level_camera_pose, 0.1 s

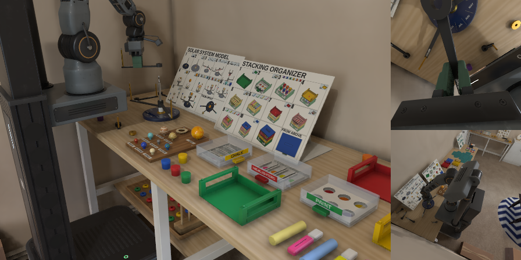R -255 288 1510, 0 100 0, 2 0 -100, 12. Base. Camera 1285, -1 37 93, 100 2 0
R436572628500600500502500400012 B500500500

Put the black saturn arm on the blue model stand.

R436574627500600500502500400000
